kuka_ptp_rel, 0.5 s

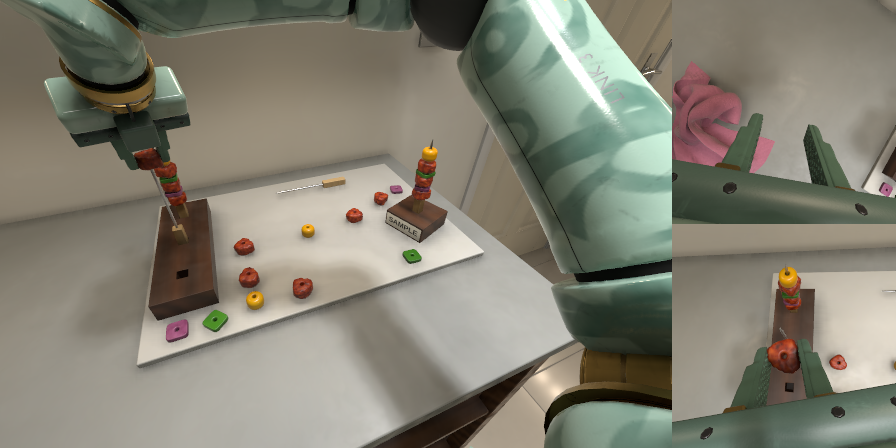R joints 141 17 -111 87 -111 83 46, 634 -68 230, 58 -1 -82, -2 -100 0, 29. L joints 109 50 -58 92 127 -137 -87, 598 325 250, 43 3 -90, 8 -100 1, 44. Torso joints 217. Base. Head -37 39. Camera 189 -52 402, 62 -47 -62, -61 -80 0

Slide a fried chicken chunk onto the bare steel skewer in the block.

R: PTP_REL {A1 -3.00, A2 -2.82, A3 -0.21, A4 -8.66, A5 0.81, A6 -1.27, A7 -4.89}
R: GRIP(24.0)
L: PTP_REL {A1 0.13, A2 0.07, A3 -0.08, A4 0.18, A5 0.15, A6 -0.05, A7 0.18}
